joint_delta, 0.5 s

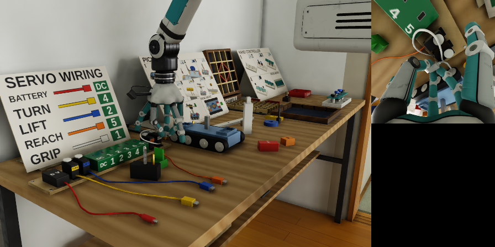R joints -8 66 78 0 36 88, 664 86 57, 0 0 -100, 18 -98 0, 14, tips 0 -16 147, 93 -30 143, 9 11 147, -8 12 147, -93 -30 143. Torso joints 799. Base. Camera -129 661 342, 75 -61 -26, -64 -77 0

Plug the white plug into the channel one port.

R500524481500495500486t500507497i500500500m498496498r501494497l500500500 B500500500
